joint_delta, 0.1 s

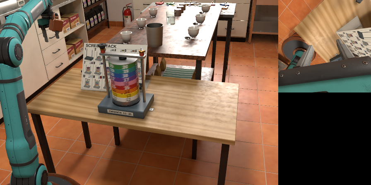R joints -45 7 78 0 96 129, 523 467 357, -1 0 -100, 99 10 -1, 64. Base. Camera -164 -1085 876, 57 66 -49, 74 -67 -6

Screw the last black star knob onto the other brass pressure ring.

R508537493501464252500
